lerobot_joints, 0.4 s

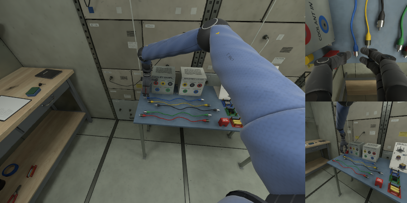R joints 99 14 -126 68 -60 20 -14, 947 -102 72, 0 2 -100, -94 33 0, 23, tips 0 -24 176, 15 21 178, -15 21 178. Torso joints 752. Base. Camera 137 -21 756, 71 -11 -70, -16 -99 0
{"j1.pos": 98.8, "j2.pos": 13.7, "j3.pos": -125.6, "j4.pos": 67.6, "j5.pos": -60.5, "j6.pos": 20.5, "j7.pos": -14.1, "grip.pos": 15, "thumb_x.pos": 0.0, "thumb_y.pos": -24.4, "thumb_z.pos": 175.7, "index_x.pos": 15.2, "index_y.pos": 21.5, "index_z.pos": 177.7, "middle_x.pos": -15.2, "middle_y.pos": 21.5, "middle_z.pos": 177.7, "t1.pos": 752.1, "forward.pos": 0.0, "left.pos": 0.0, "turn_left.pos": 0.0}

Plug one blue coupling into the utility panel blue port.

{"j1.pos": 98.0, "j2.pos": 12.7, "j3.pos": -127.0, "j4.pos": 65.7, "j5.pos": -59.5, "j6.pos": 21.2, "j7.pos": -22.2, "grip.pos": 19, "thumb_x.pos": 0.0, "thumb_y.pos": -26.5, "thumb_z.pos": 176.6, "index_x.pos": 15.2, "index_y.pos": 24.6, "index_z.pos": 178.4, "middle_x.pos": -15.2, "middle_y.pos": 24.6, "middle_z.pos": 178.4, "t1.pos": 754.4, "forward.pos": 0.0, "left.pos": 0.1, "turn_left.pos": 0.0}
